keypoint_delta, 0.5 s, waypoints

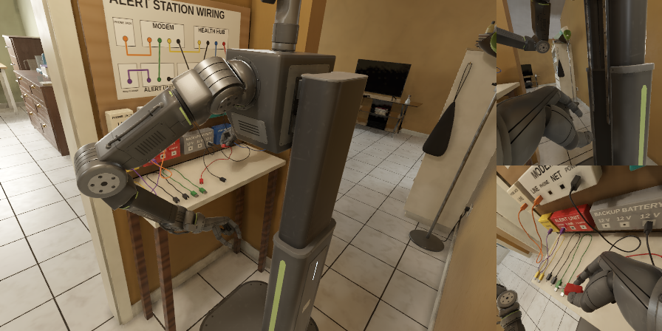R -70 405 1010, -17 40 -90, -81 47 36, 5, tips 13 26 104, 13 49 105, 6 38 52, -8 36 47, -18 35 42. L -5 584 641, 66 69 -28, -66 37 -65, 16, tips 13 -19 104, 13 -60 105, 5 -36 62, -8 -34 56, -18 -33 50. Base. Camera 1386, 3 44 90, 100 -7 0

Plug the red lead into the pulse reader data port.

R585430567407479523435487526t502518494i503482492m500500500r500500500l500500500 L500500500497502497503498502t500500500i500500500m500500500r500500499l500500500 B500500500
